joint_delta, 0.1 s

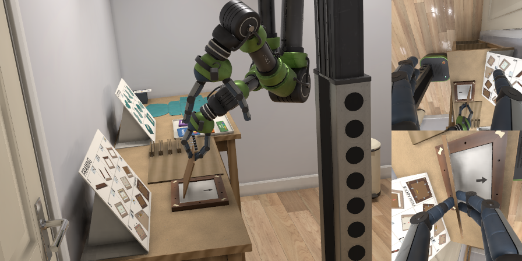R joints -56 -4 91 -56 -64 -103, 416 55 947, 32 -3 -95, -94 9 -32, 0, tips 0 -10 145, 12 6 146, -12 7 146. L joints 54 6 129 37 -108 137, 358 497 1192, 2 2 -100, 99 -14 2, 126, tips 0 75 145, 12 -74 147, -12 -74 147. Torso joints 828. Base. Camera 447 1669 1502, -3 -96 -28, -99 6 -11

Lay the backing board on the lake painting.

R500483507489547488500t500512495i500489494m500490496 B500500500
